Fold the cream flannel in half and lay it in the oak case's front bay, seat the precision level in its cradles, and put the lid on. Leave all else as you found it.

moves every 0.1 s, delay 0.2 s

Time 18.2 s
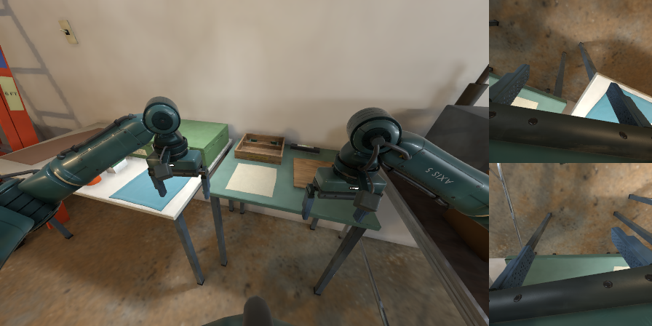C534 R548581310500600501400500506110e609557281 L457580327500600500400500505110e396557296

hold
B503500501
B511499504
B522498509
B534497514
B544497517
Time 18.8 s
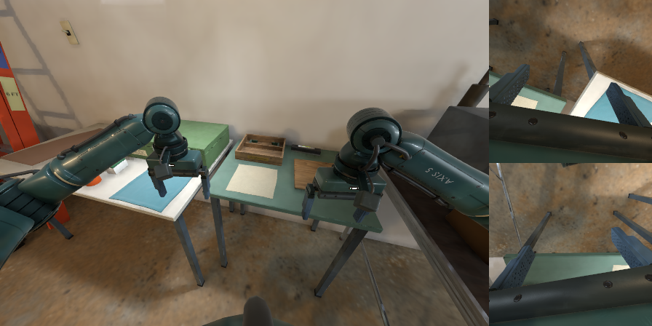C534 R548580310500600501400500506110e609557280 L457580328500600500400500505110e396557296

B552497520
B559496523
B564496526
B567496527
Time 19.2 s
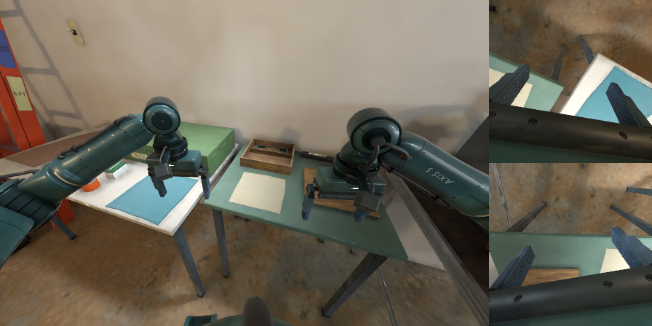C534 R548581310500600501400500506110e610557277 L457580328500600500400500505110e396557294

B569496528
B568496527
B565496526
B561496524
